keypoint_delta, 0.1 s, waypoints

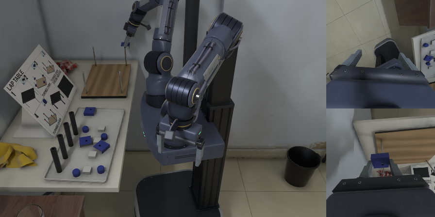R -220 753 1696, -41 91 -1, 2 0 -100, 49. L 48 649 657, 0 100 0, -89 0 45, 110. Base. Camera 918, 0 59 81, 100 0 0

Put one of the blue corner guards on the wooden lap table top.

R501504496501500491500500510 L500500500500500500500500499 B501500500
